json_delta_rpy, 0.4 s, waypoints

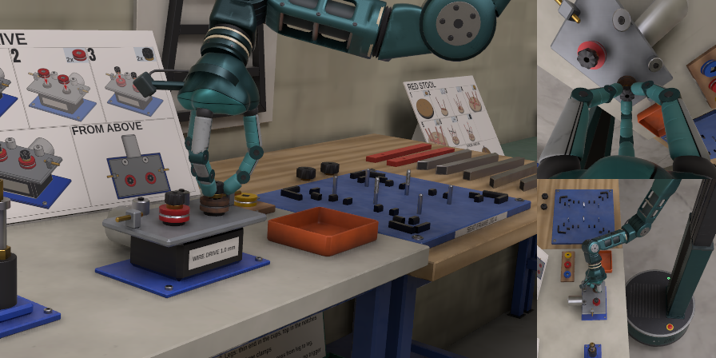R 395 316 109, 1 0 -100, 38 -92 1, 16, tips 0 -16 152, 15 9 152, -15 8 152. Camera -408 1066 356, 67 -71 -21, -72 -70 6

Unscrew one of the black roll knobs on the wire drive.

{"arm": {"position": {"x": -0.2, "y": 0.1, "z": 0.9}, "rotation": {"roll": 0.2, "pitch": 0.2, "yaw": 42.8}, "grip": 0.02, "thumb": {"thumb_x": 0.0, "thumb_y": 4.0, "thumb_z": -2.0}, "index": {"index_x": -6.1, "index_y": -3.1, "index_z": -3.0}, "middle": {"middle_x": 5.9, "middle_y": -3.0, "middle_z": -3.0}}}
